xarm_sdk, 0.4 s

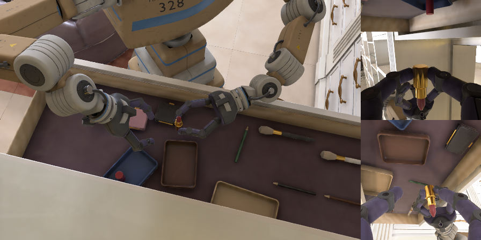R 382 -293 213, 19 47 -86, -87 50 8, 46, tips 0 -32 146, 0 31 146. L 398 -214 164, -17 -97 -17, 99 -17 0, 13, tips 0 15 145, 0 -15 146. Camera 661 -373 906, -34 20 -92, 52 85 0
right.set_servo_cartesian([382.3, -293.3, 213.0, 175.0, 29.9, -122.3])
right.set_gripper_position(312)
right.move_thumb(0.0, -31.7, 145.9)
right.move_index(0.0, 31.3, 146.2)
left.set_servo_cartesian([397.8, -214.3, 163.9, 179.2, 80.4, 79.5])
left.set_gripper_position(90)
left.move_thumb(0.0, 14.7, 145.2)
left.move_index(0.0, -15.3, 145.6)

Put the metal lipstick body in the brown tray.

right.set_servo_cartesian([387.2, -264.2, 241.3, 179.6, 37.6, -100.7])
right.move_thumb(0.0, -31.5, 145.9)
right.move_index(0.0, 31.1, 146.2)
left.set_servo_cartesian([397.7, -214.4, 164.1, 179.2, 80.4, 79.4])
left.set_gripper_position(2)
left.move_thumb(0.0, -16.7, 126.7)
left.move_index(0.0, 29.6, 113.7)
